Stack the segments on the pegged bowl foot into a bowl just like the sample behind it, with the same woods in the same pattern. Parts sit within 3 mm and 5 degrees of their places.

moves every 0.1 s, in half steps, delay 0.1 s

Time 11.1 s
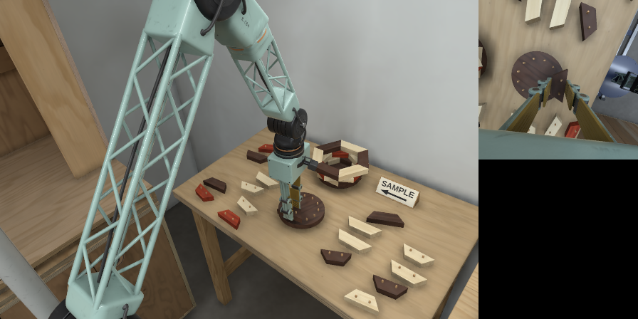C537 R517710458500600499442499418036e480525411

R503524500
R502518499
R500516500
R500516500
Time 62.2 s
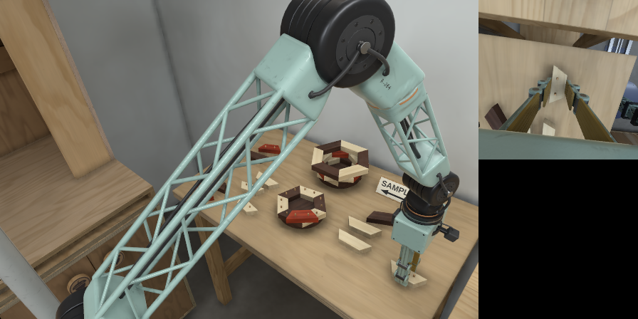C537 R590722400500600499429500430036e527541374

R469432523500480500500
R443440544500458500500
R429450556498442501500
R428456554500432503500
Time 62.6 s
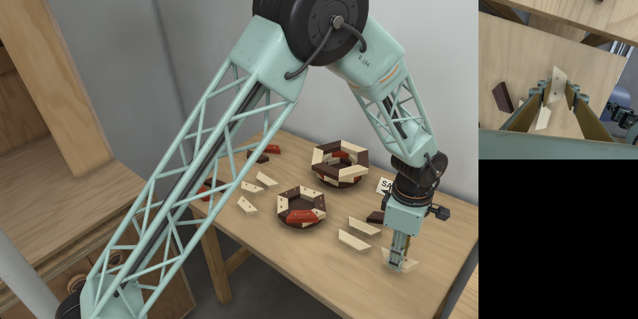C537 R580709407502600500449501414036e515530377

R431464555501428504500
R430466553501426504500
R430468553500428503500
R431470555500428503500
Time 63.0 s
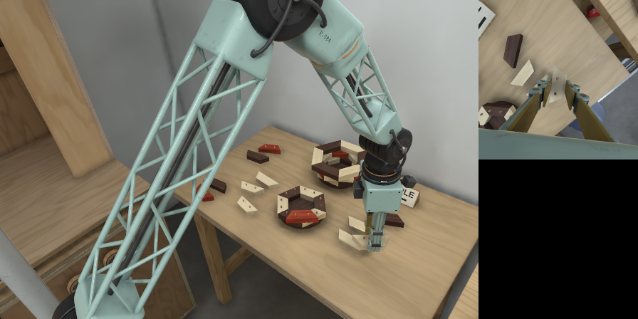C537 R566702418502600500500500400036e503523381

R429470556499428506500
R431472555499426506500
R431476555501426504500
R430480553503428503500
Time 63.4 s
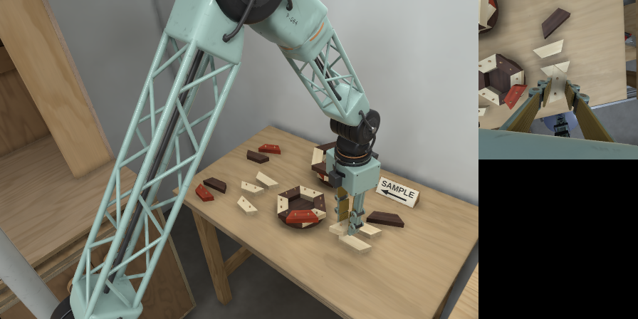C537 R551696430501600499551499414036e492518386

R430488553501428504500
R430498553500428503500
R432506556500426503500
R429506556503428503500
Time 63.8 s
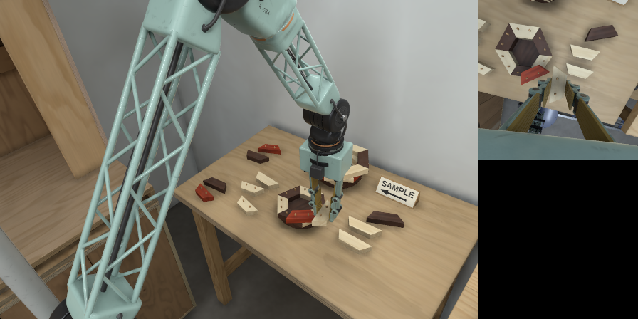C537 R537695441501600499588498452036e483517393

R428506554503428503500
R430508553503428503500
R431510555500428503500
R432512553501428504500
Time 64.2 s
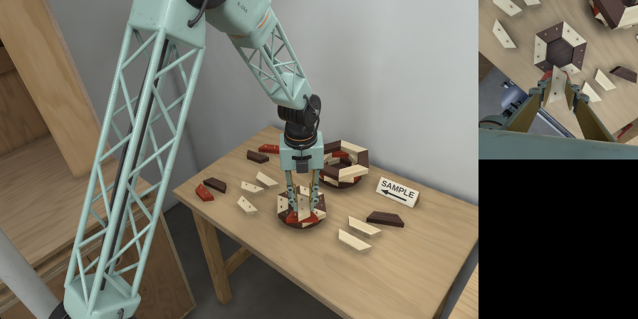C537 R522696452501600499600499504036e476517400

R439512548503436503500
R448512540503448503500
R459514532503468503500
R471516524501484502500
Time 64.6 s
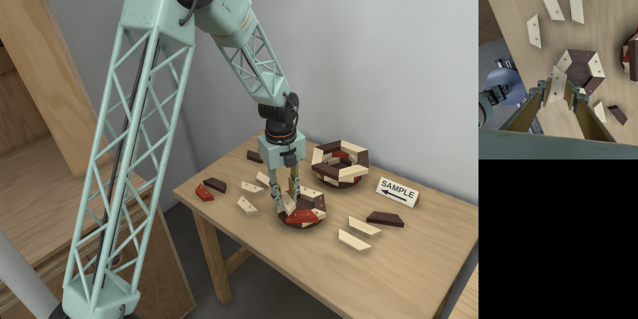C537 R511699461501600499591499541036e471518406

R485510513
hold
hold
R500500500
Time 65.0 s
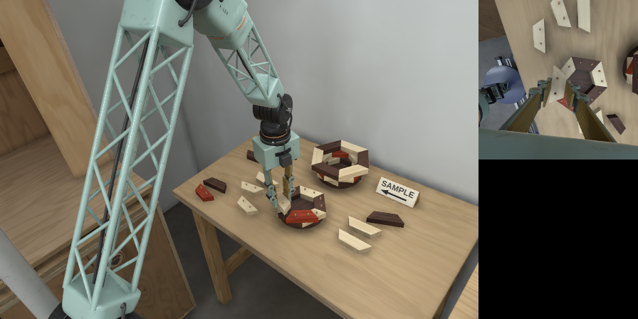C537 R509700463501600500591499542036e470519408

R500502500
R500516500
R500530500
R504534502
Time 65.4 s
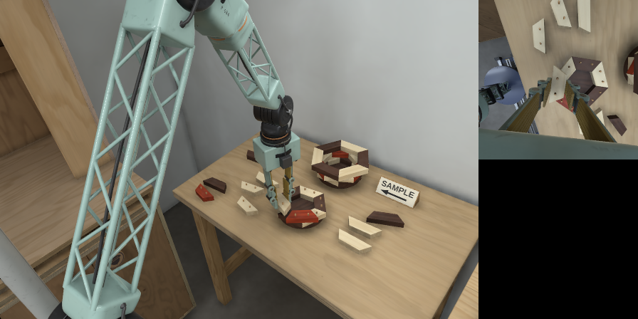C537 R509704463500600500591500542036e471520410

R504526502
R504518502
R503516500
R500516500
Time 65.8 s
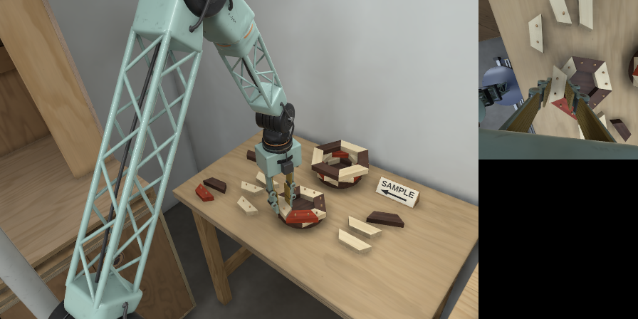C537 R509708463500600500591500542036e474523412

R500516500
hold
hold
R500504500500500500516
hold
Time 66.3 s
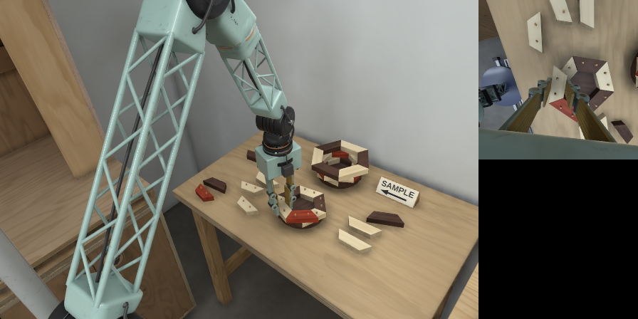C537 R509710463500600500591500542036e475524413

hold
hold
hold
hold
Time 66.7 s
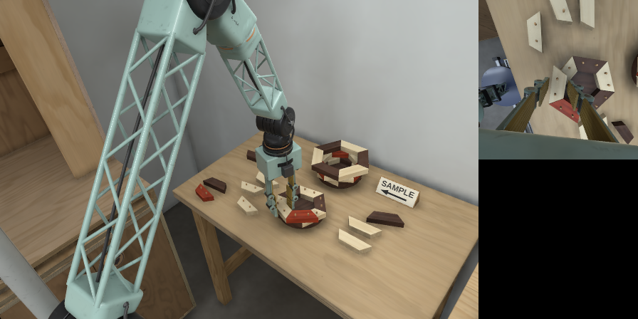C537 R509710463500600500591500542053e475524414

R500494500
R500468500
R494442502
R465436521500496500500
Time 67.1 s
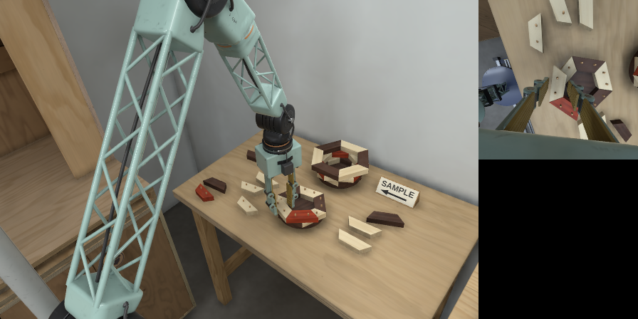C537 R509704463500600500591499542053e472521410

R432452543498492501500
R408474558498488501500
R403492559500486500500
R408524555501488502500
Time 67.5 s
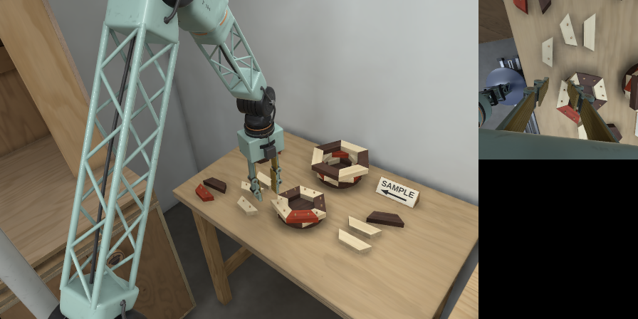C537 R493697473501600500587499549053e459517412

R421552549500490503500
R439568540501492504500
R453566528503492503500
R470554517
